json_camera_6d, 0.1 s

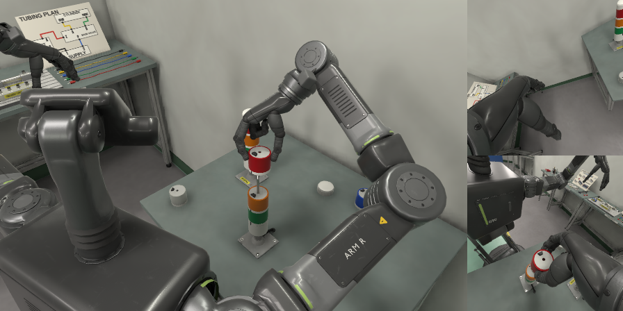R 56 -2 713, -3 96 29, -98 -8 18, 44, tips 15 16 124, 24 74 125, 6 75 125, -10 42 56, -22 42 51. L -471 -187 873, 5 78 62, -50 55 -66, 96, tips 15 12 123, 21 -106 124, 4 -106 125, -13 -107 122, -28 -104 102. Base. Camera 732, -5 -78 -62
{"right": {"position": [0.056, -0.002, 0.713], "rotation": [-0.194, 0.280, -0.940, -0.981, -0.080, 0.179], "gripper": 0.044, "thumb": [0.015, 0.016, 0.124], "index": [0.024, 0.074, 0.125], "middle": [0.006, 0.075, 0.125], "ring": [-0.010, 0.042, 0.056], "little": [-0.022, 0.042, 0.051]}, "left": {"position": [-0.471, -0.187, 0.873], "rotation": [0.863, 0.279, -0.421, -0.502, 0.554, -0.663], "gripper": 0.096, "thumb": [0.015, 0.012, 0.123], "index": [0.021, -0.106, 0.124], "middle": [0.004, -0.106, 0.125], "ring": [-0.013, -0.107, 0.122], "little": [-0.028, -0.104, 0.102]}, "base": [0.000, 0.000, 0.000]}

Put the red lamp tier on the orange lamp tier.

{"right": {"position": [0.051, 0.008, 0.708], "rotation": [-0.194, 0.279, -0.941, -0.981, -0.083, 0.178], "gripper": 0.029, "thumb": [0.016, 0.027, 0.123], "index": [0.023, 0.069, 0.124], "middle": [0.006, 0.069, 0.124], "ring": [-0.010, 0.043, 0.056], "little": [-0.021, 0.041, 0.052]}, "left": {"position": [-0.471, -0.187, 0.872], "rotation": [0.863, 0.279, -0.420, -0.502, 0.554, -0.664], "gripper": 0.096, "thumb": [0.015, 0.012, 0.123], "index": [0.021, -0.106, 0.124], "middle": [0.004, -0.106, 0.125], "ring": [-0.013, -0.107, 0.122], "little": [-0.028, -0.104, 0.102]}, "base": [0.000, 0.000, 0.001]}
